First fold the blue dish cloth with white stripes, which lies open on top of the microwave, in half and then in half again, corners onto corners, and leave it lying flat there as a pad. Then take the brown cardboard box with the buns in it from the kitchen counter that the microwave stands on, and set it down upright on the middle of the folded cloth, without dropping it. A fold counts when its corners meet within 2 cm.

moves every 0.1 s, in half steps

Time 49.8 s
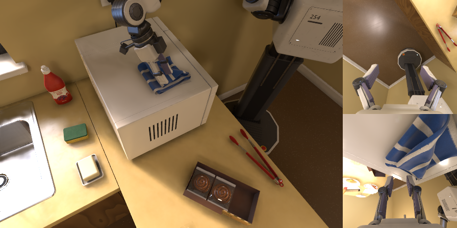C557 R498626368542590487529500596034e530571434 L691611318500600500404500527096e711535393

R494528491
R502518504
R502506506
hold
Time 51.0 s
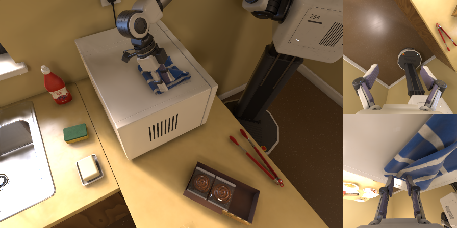C557 R498635369541591487530500595024e529572434 L691611319500600500404500527096e711535393

R507502506501500502490
R506498509501500502492
R506498510500500500490
R506498510
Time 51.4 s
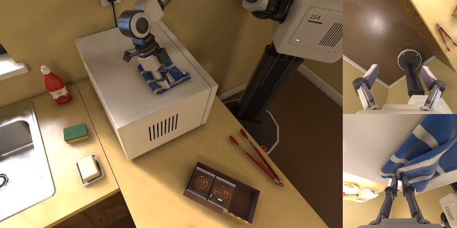C557 R499635370540591488530500595011e529572436 L691611319500600500404500527096e711535393

R504498509500500500495
R506498509500500500495
R506498509
R506494509
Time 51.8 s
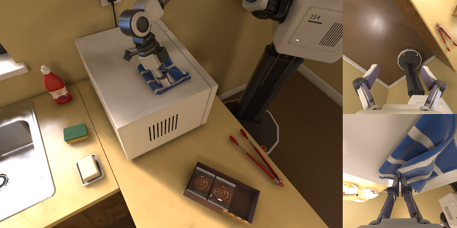C557 R499635371540591488530500595003e529571437 L691611319500600500404500527096e711535393

R506490509
R510478513498496501500
R514464523497490499500
R520446539497484499500
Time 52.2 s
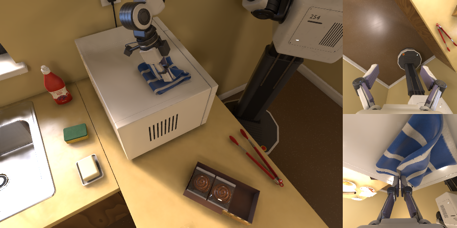C557 R501630375541590488525501597003e529569441 L691611319500600500404500527096e711535393

R526438552497478497500
R527440567497472497500
R522452575496468495500
R511488580496466495500
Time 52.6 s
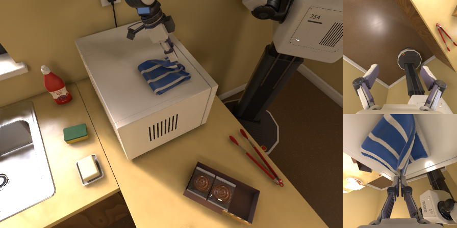C557 R505619388545589493506504600003e528564454 L691611319500600500404500527096e711535393

R498524581496466495500
R490550571496470495500
R487554559497476497500
R491546542499482498500
